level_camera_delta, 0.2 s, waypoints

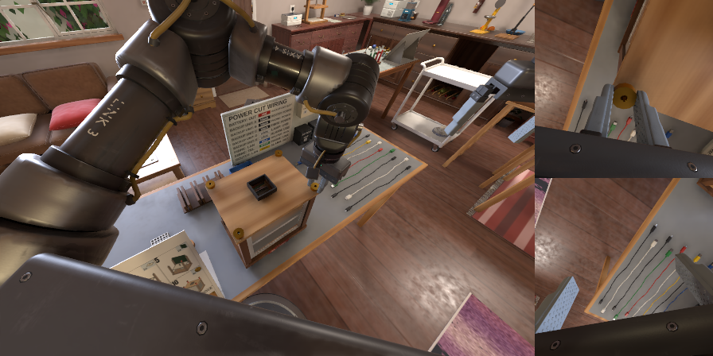R 450 221 309, 0 100 0, -98 0 21, 110. L 140 409 315, 0 100 1, -69 0 73, 24. Base. Head 12 50. Camera 1453, 0 77 64, 100 0 0

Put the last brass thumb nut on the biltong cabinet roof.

R500500500 L500503499499500501489 B500500500
